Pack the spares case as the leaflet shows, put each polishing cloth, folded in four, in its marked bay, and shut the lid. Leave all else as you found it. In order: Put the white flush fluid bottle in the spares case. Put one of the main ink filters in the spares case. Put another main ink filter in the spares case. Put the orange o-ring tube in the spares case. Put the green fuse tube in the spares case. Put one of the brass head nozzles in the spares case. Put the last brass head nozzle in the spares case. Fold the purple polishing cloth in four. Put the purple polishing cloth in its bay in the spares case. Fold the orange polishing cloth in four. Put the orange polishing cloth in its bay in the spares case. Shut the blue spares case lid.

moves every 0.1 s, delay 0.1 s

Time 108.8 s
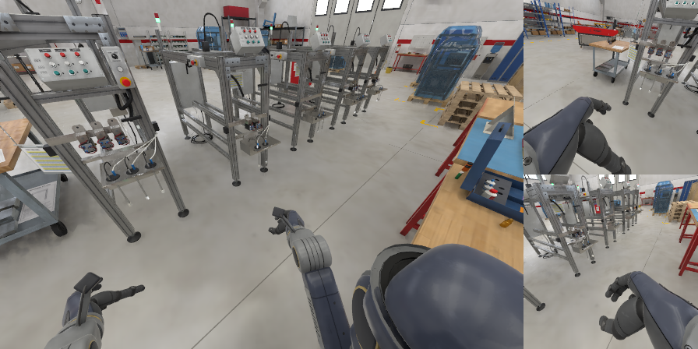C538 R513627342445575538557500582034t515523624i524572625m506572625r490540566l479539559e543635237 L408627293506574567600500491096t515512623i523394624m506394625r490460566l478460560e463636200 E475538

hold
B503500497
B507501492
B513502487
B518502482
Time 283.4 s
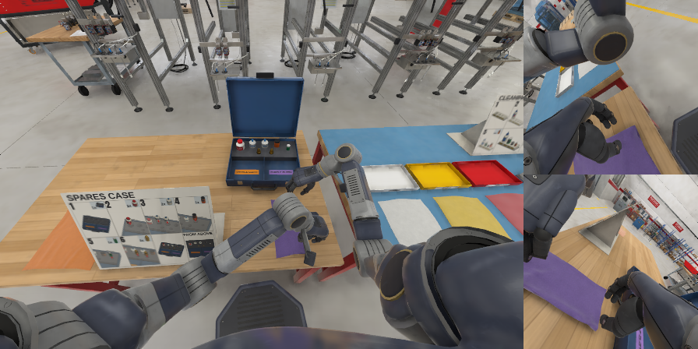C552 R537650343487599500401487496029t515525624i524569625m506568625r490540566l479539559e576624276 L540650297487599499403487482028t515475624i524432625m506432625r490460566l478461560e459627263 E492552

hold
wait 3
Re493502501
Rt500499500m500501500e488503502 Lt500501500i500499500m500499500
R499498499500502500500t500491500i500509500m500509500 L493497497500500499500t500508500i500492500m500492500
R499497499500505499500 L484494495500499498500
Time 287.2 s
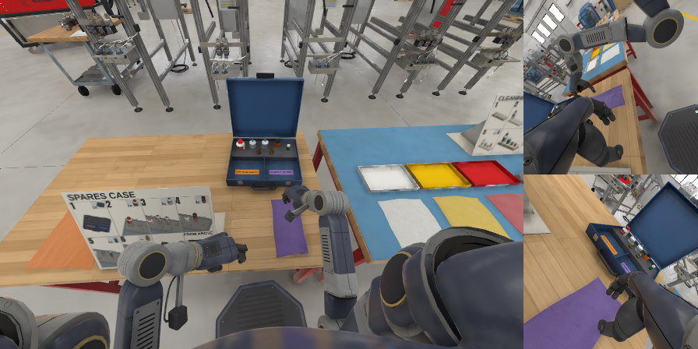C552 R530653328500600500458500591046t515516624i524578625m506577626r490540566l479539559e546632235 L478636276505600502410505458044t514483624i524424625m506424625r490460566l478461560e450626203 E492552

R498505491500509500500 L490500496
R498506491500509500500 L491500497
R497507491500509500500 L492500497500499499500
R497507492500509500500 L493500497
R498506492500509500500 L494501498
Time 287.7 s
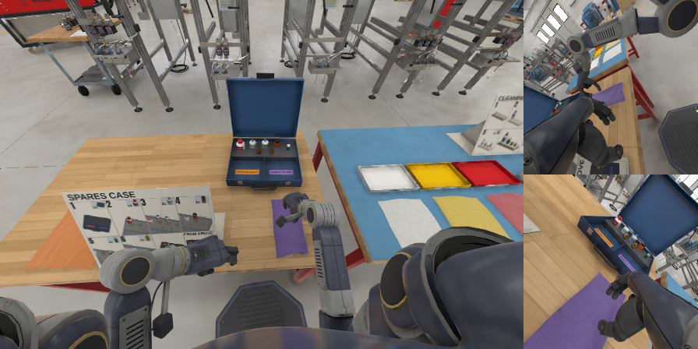C552 R529656324500600500474500597046t515516624i524578625m506577626r490540566l479539559e541629226 L473636275507600503411507456044t514483624i524424625m506424625r490460566l478461560e453624200 E492552

R499506491500509500500 L494500498501499499500
R499507491500509500500e497493485 L495500498
R500507491500509500500e503495487 L496500499
R500506494500507500500e503497491 L498500499500499500500
Re501499496
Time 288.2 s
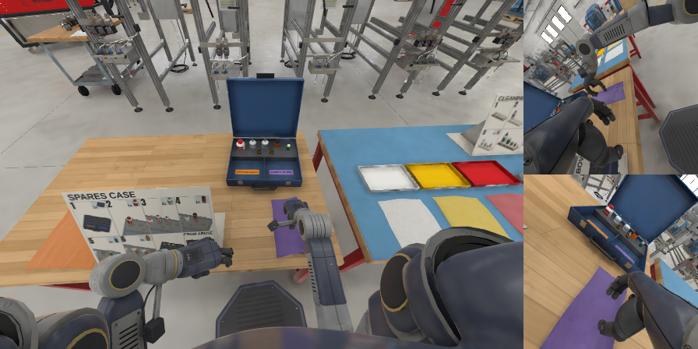C552 R528660320500600500491500600046t515516624i524578625m506577626r490540566l479539559e539625218 L470636274508600504411509454044t514483624i524424625m506424625r490460566l478461560e455623199 E492552

L500499500
hold
hold
hold
R501499499
R502500500 L501500500
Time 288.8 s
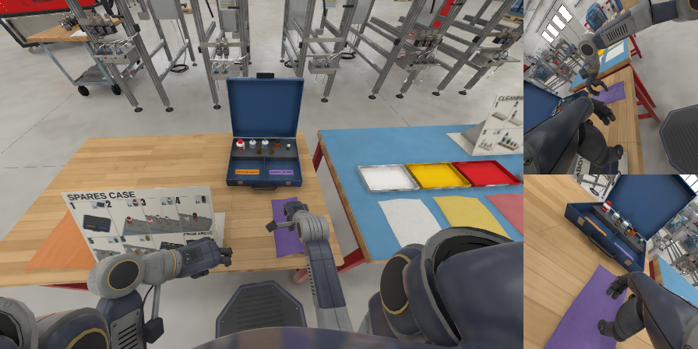C552 R528661319500600500494500600046t515516624i524578625m506577626r490540566l479539559e539625217 L469636274508600504412509454044t514483624i524424625m506424625r490460566l478461560e455623198 E492552

L502500500
R501500500 L501500500
hold
hold
R499508500
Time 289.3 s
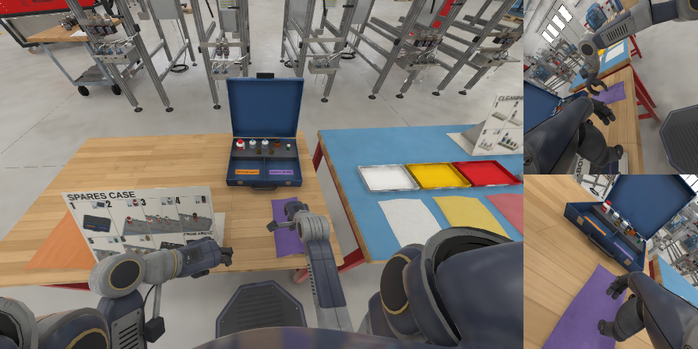C552 R529661319500600500494500600046t515516624i524578625m506577626r490540566l479539559e539625218 L470636274508600504412509454044t514483624i524424625m506424625r490460566l478461560e455623199 E492552

R498516500500501499500
R498516499
R499510499
R499505499
hold
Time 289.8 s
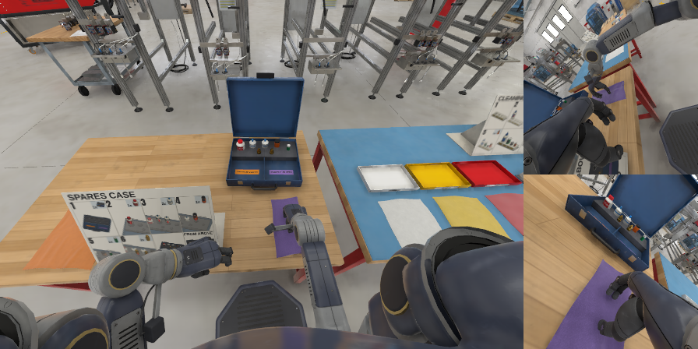C552 R528667319501600500495500600046t515516624i524578625m506577626r490540566l479539559e539624217 L470636274508600504412509454044t514483624i524424625m506424625r490460566l478461560e455623199 E492552

hold
hold
R501501500
R501502500
R500503500
R500503499
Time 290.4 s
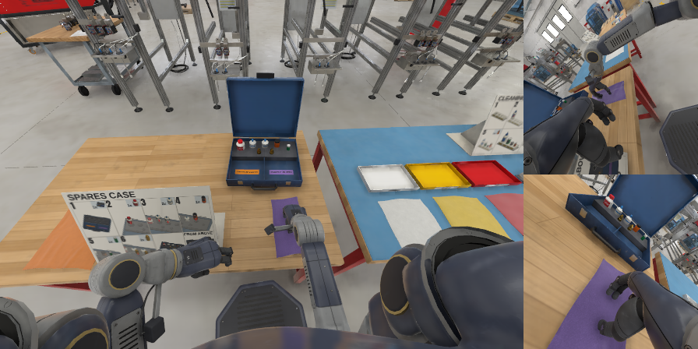C552 R528668319501600500495500600046t515516624i524578625m506577626r490540566l479539559e539624216 L470636274508600504412509454044t514483624i524424625m506424625r490460566l478461560e455623199 E492552

R500504499
R500504499
Rt501500500m500501500
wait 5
Rt501505500i500496500m500496500
hold
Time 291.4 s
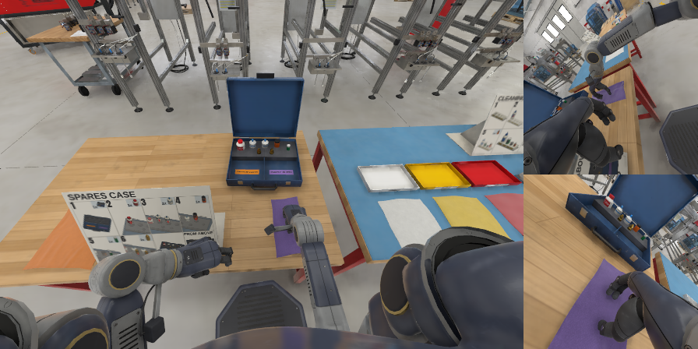C552 R528668320501600501495500600046t514516624i524577625m506577625r490540566l479539559e539624217 L470636274508600504412509454044t514483624i524424625m506424625r490460566l478461560e455623199 E492552

Rt501507500i500493500m500493500
Rt502518497i499493499m500493498r500500499l500500499
Rt503535489i498485496m499486495r500500497l500500497
R500503500t505544481i498479494m499480492l501500497
Ri498481495m499483494r500500497
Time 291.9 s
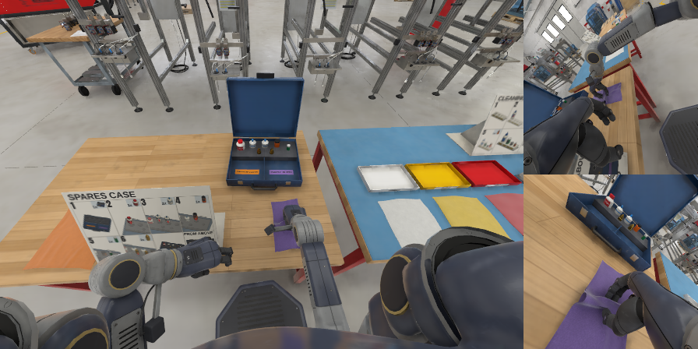C552 R528669319501600500495500600005t517543618i522563623m506563621r490540564l479539557e539624217 L470636274508600504412509454044t514483624i524424625m506424625r490460566l478461560e455623199 E492552

R501501499t503518491i499485496m500487496r500500497l501501498
R501503499t503519491i498484495m500488496l500500498
R500503499499500500500t503521489i498483494m500487495r500500497l500500498
R500504499t502518491i498484494m499488495l500500498
Rt501512495i499486496m499490497r500501497l500501498
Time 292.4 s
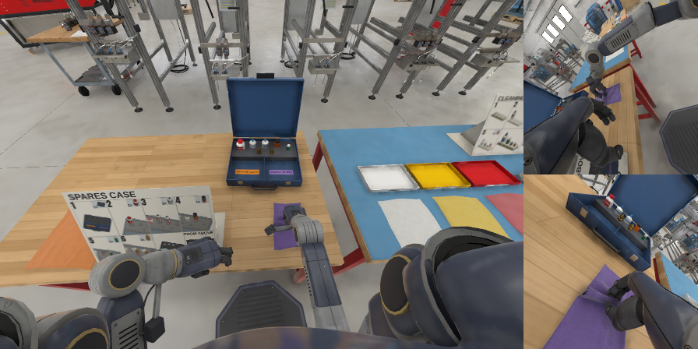C552 R528669320500600501495499600000t518548618i522561624m506557622r490540560l479539554e539624217 L470636275508600504412509454044t514483624i524424625m506424625r490460566l478461560e455623199 E492552

Rt502521489i498481493m499486494l500501498
R500504499t503524486i497479491m500485492
R500504499t503526485i497478491m501485492r499501499l500501499
Rl500501499
Rt503526484r500501499
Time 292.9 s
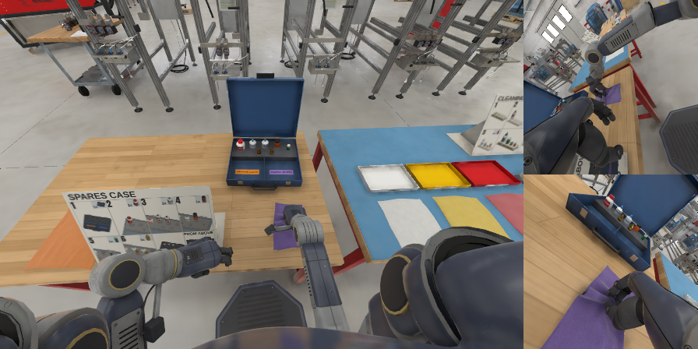C552 R528668320500600501495499600000t519549619i525560625m503551621r490541557l478541552e539624217 L470636275508600504412509454044t514483624i524424625m506424625r490460566l478461560e455623199 E492552

R500504499t502526484i493477490m502492496r500501499l500501499
R499503499
Rt501525484i490479491r500501499
Rt502524485m501494497
hold
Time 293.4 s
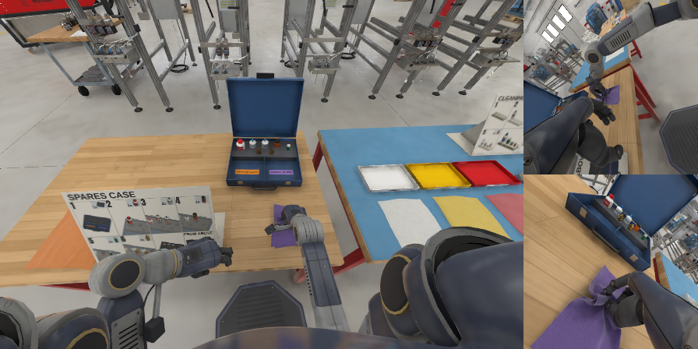C552 R528669320500600500495500600000t519553618i531557624m504545619r490542556l478542551e539624217 L470636274508600504412509454044t514483624i524424625m506424625r490460566l478461560e455623199 E492552

Rt502524484i488479491m501492495
Rt501525484m500490494
R500500500500500500500
Rt501525483i488477490m500489494
hold
Ri489475489
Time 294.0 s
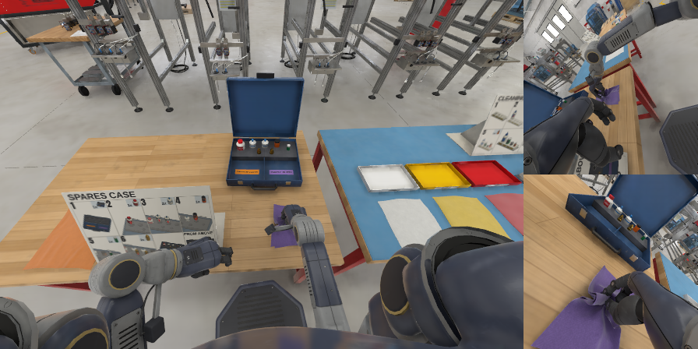C552 R528668320500600501495499600000t520554618i530559626m505547620r490543556l478542551e539624217 L470636274508600504412509454044t514483624i524424625m506424625r490460566l478461560e455623199 E492552

Ri491473488
Ri491472487
R500500500500500500500
R500500500
Ri490472488
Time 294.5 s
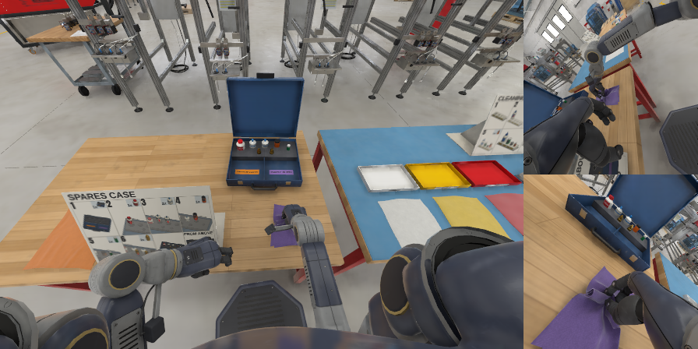C552 R528668320500600501495499600000t520554619i529561627m505546621r490543556l478542551e539624217 L470636274508600504412509454044t514483624i524424625m506424625r490460566l478461560e455623199 E492552

hold
Rt501524483
Rt499514492i493479492m500496497r500499502l501499502
Rt496494502i495491496m501507502r500498506l501499503
Rt495480505i496498498m501514504r500497507l501498507
Rt495477506i496498498m502515505r500499507l500499504
Rt493475506i497497498m502516505
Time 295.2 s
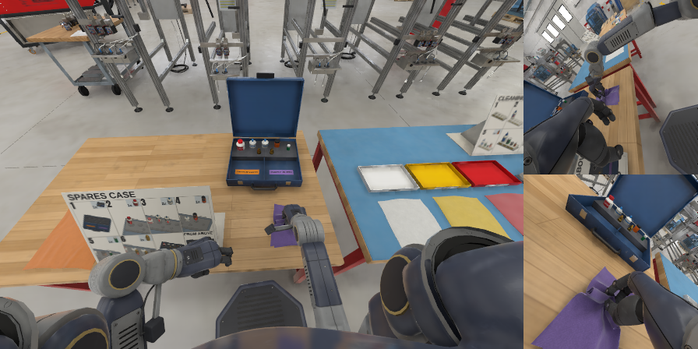C552 R528668320500600501495499600000t520552619i526563627m505548621r490540561l479541554e539624217 L470636274508600504412509454044t514483624i524424625m506424625r490460566l478461560e455623199 E492552

Rt494483503i498498499m502511503r500501503l500500502
hold
hold
Rt502508499m499497499l500499501
Rt503515497i500499500m499493498r500500497l500499499
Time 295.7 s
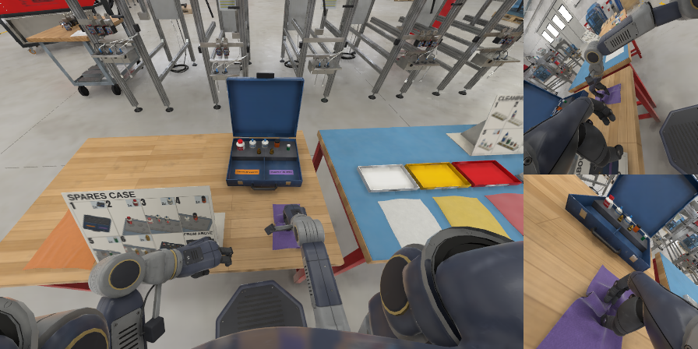C552 R528668320500600501495499600021t513526625i523559625m507565626r490541566l479540558e539624217 L470636274508600504412509454044t514483624i524424625m506424625r490460566l478461560e455623199 E492552

Rt503519495i500497499m499491497l501500498
Rr500500497
Rr500500497l501501498
Rt500503500l500500498
Rt500500501m500499500r500500497l500500498
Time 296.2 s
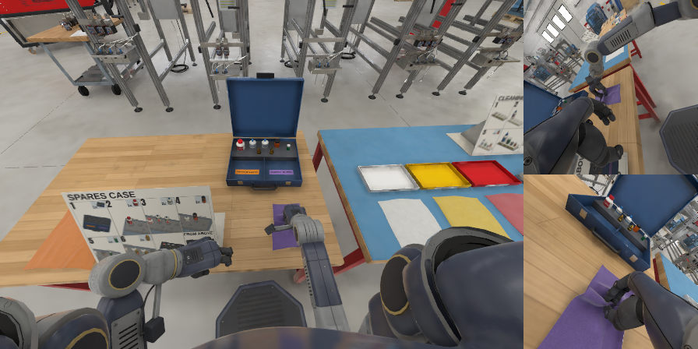C552 R528668320500600501495499600000t516543622i523558624m506557624r490541562l479540556e539624217 L470636274508600504412509454044t514483624i524424625m506424625r490460566l478461560e455623199 E492552

Ri501500500r500500497l500500498
Rt500499500l500501498
Rt500498501i500500501m500500501r499501498
Rt499497501r499501500
Rt500501500i500499500m500499500r500501502l500500502
Rt500507498i500496499m500496498r500500501l500500501
Rt501511496i499494498m500494497r500501499l500500499
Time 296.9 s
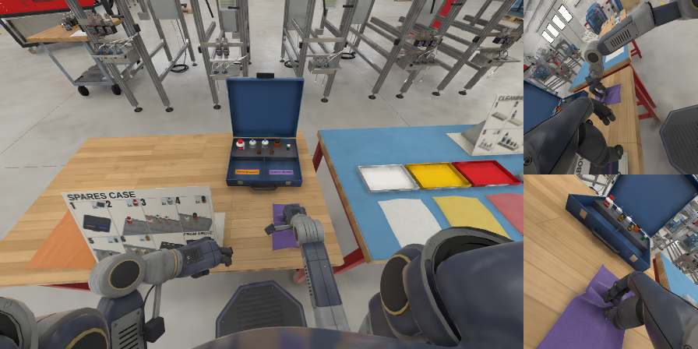C552 R528668320500600501495499600003t516540623i523558625m506558625r490541559l478541553e539624217 L470636274508600504412509454044t514483624i524424625m506424625r490460566l478461560e455623199 E492552

Rr500501498l500501498
Rr500501498l500501498
R501500499r500501498
R501498499499500500500l500500499
R501495499
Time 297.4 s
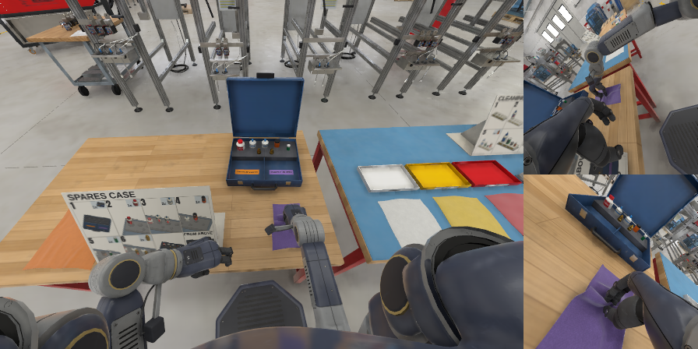C552 R528668319500600500495500600000t516542623i523556625m506556624r490543557l478542552e539624217 L470636274508600504412509454044t514483624i524424625m506424625r490460566l478461560e455623199 E492552

R500492500r500500499
R499490499
R500488499
R501486499
R501485500
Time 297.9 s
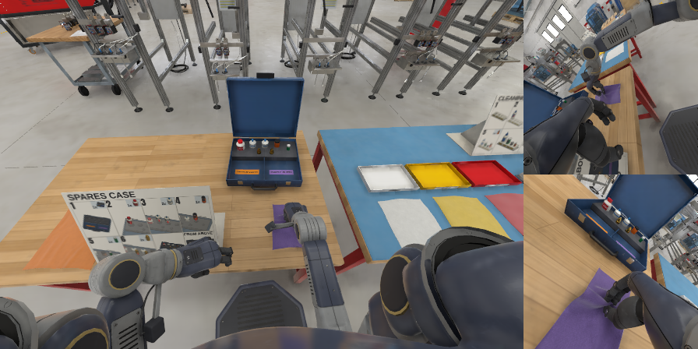C552 R528663319500600500495500600000t516542623i523556625m506556624r490543556l478542551e540625217 L470636274508600504412509454044t514483624i524424625m506424625r490460566l478461560e455623199 E492552

R500484500
R499483500
R498483500
R499483500
R500484500
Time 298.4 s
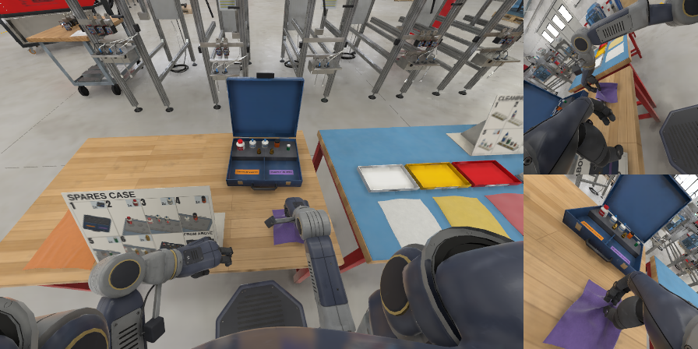C552 R528654319500600500495500600000t516542623i523556625m506556624r490543556l478542551e541626220 L470636274508600504412509454044t514483624i524424625m506424625r490460566l478461560e455623199 E492552

R500484500
R500484499
R501485499
R501486500
R500488500
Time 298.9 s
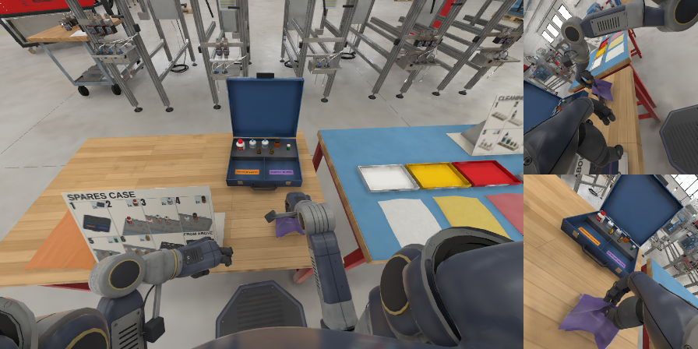C552 R528645319500600500495500600000t516542623i523556625m506556624r490543556l478542551e544629225 L470636274508600504412509454044t514483624i524424625m506424625r490460566l478461560e455623199 E492552

R500491499
R500494499
hold
hold
hold
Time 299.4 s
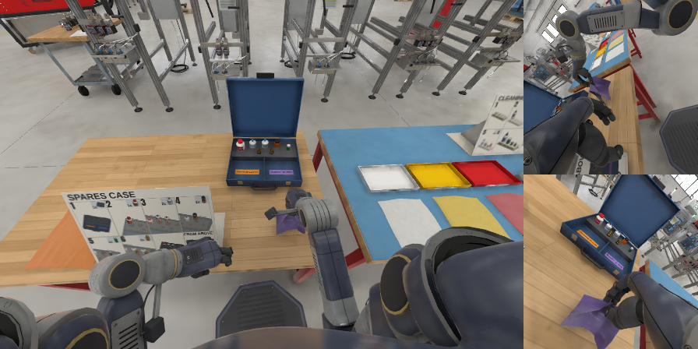C552 R527642319500600500495500600000t516542623i523556625m506556624r490543556l478542551e546630229 L470636274508600504412509454044t514483624i524424625m506424625r490460566l478461560e455623199 E492552

hold
hold
hold
hold
hold
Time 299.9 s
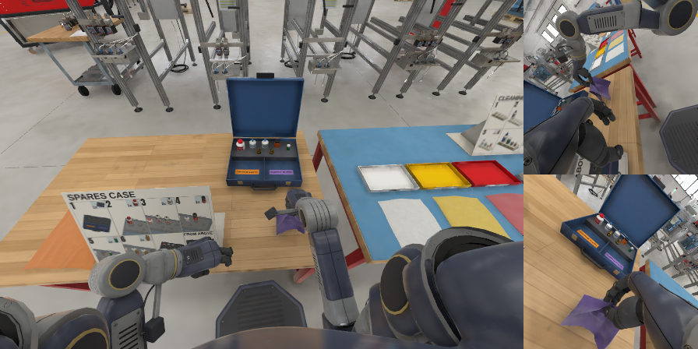C552 R528642319500600500495500600000t516542623i523556625m506556624r490543556l478542551e546630229 L470636274508600504412509454044t514483624i524424625m506424625r490460566l478461560e455623199 E492552

hold
hold
hold
hold
R501499501
R500498508
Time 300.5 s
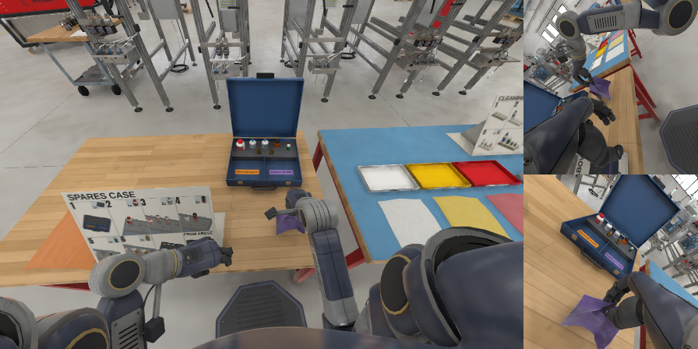C552 R528642319500600500495500600000t516542623i523556625m506556624r490543556l478542551e546630229 L470636274508600504412509454044t514483624i524424625m506424625r490460566l478461560e455623199 E492552

R500496516
R500495520
R499495520
R499496518
R498496518
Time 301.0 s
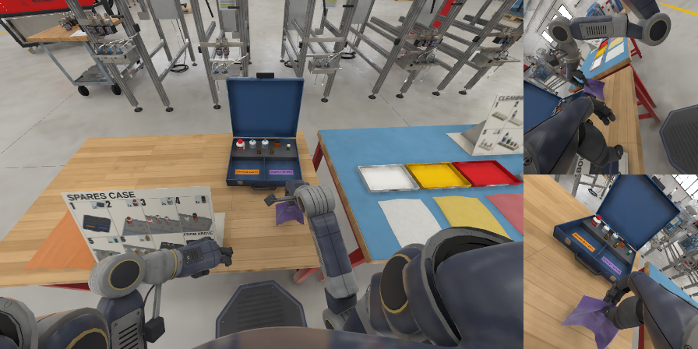C552 R527640329500600500495500600000t516542623i523556625m506556624r490543556l478542551e552633242 L470636274508600504412509454044t514483624i524424625m506424625r490460566l478461560e455623198 E492552

R498496518501501500500
R499496519
R499497518
R500499517500500500500
R500500517e512496522
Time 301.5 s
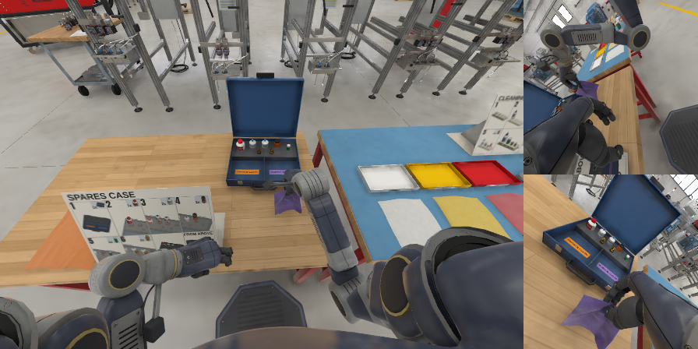C552 R526639339500600500496500600000t516542623i523556625m506556624r490543556l478542551e559633257 L470636274508600504412509454044t514483624i524424625m506424625r490460566l478461560e455623198 E492552

R499499518e511495522
R499498518
R499498517
R500498515501501500500
R500498515
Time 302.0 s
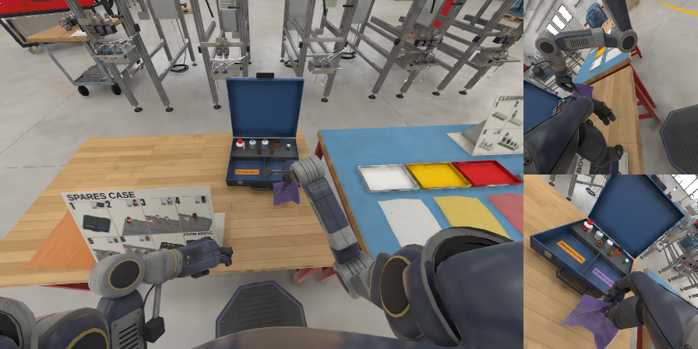C552 R526638349501600500496500600000t516542623i523556625m506556624r490543556l478542551e564630269 L470636274508600504412509454044t514483624i524424625m506424625r490460566l478461560e455623198 E492552

R499499515
R499500515
R500500514500500500500
R500500514
R501500514499500500500
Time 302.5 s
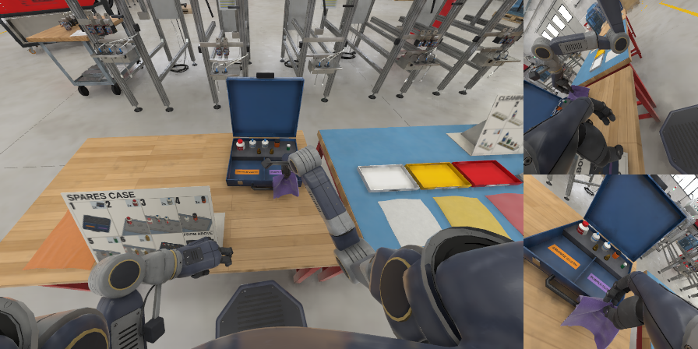C552 R526638358501600500497500600000t516542623i523556625m506556624r490543556l478542551e565627276 L470636274508600504412509454044t514483624i524424625m506424625r490460566l478461560e455623198 E492552

R501501514
R501503514
R501504514499500500500
R500505514
R500506513
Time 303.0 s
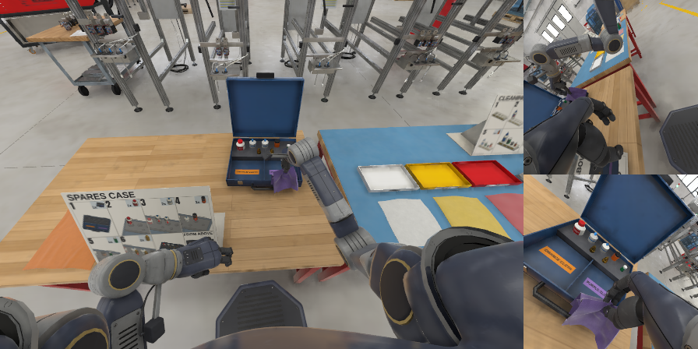C552 R526640366501600498497502600000t516542623i523556625m506556624r490543556l478542551e566624283 L470636274508600504412509454044t514483624i524424625m506424625r490460566l478461560e455623198 E492552

R500507512499500500500
R500507511
R500508511499500500500
R500509510498500500500
R500509510498500500500
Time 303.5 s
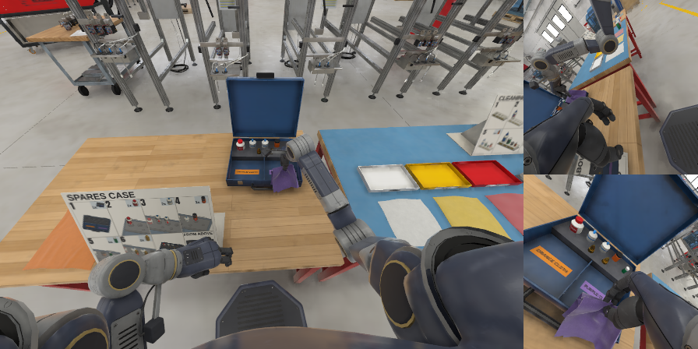C552 R526645373501600495497505600000t516542623i523556625m506555624r490543556l478542551e566622288 L470636274508600504412509454044t514483624i524424625m506424625r490460566l478461560e455623198 E492552

R500510509498500500500
R501512508
R501512508499500500500e502496506
R501507504
hold
